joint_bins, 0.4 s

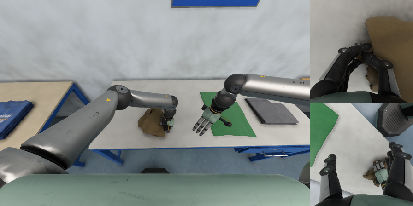R joints 100 61 -114 123 -75 -5 16, 420 -303 1006, 1 0 -100, -70 71 -1, 126, tips 0 -75 145, 23 74 147, 0 74 147, -23 74 147. L joints 75 -11 -119 62 -61 -1 68, 478 -92 824, 0 0 -100, 15 99 0, 0, tips 0 9 141, 23 12 140, 0 -7 148, -23 5 143. Torso joints 859. Base. Head 0 52. Camera 130 -3 1579, 61 0 -79, 0 -100 0

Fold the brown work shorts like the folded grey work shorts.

128 128 128 128 128 128 128 255 128 128 128 128 128 128 128 128 128 128 128 128 130 129 130 131 126 128 129 0 128 128 128 128 128 128 128 129 128 128 129 128 128 128 128 128 128 128
